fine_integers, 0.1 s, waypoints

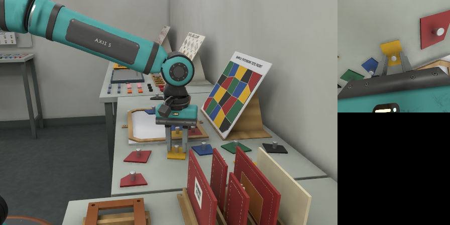R 633 150 21, 0 0 -100, -100 0 0, 32. Camera 744 -624 383, -16 94 -31, 99 17 -1
63349,14984,2072,22169,-22242,39,3230

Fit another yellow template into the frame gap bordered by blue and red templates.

63369,14994,2048,22120,-22364,-87,31
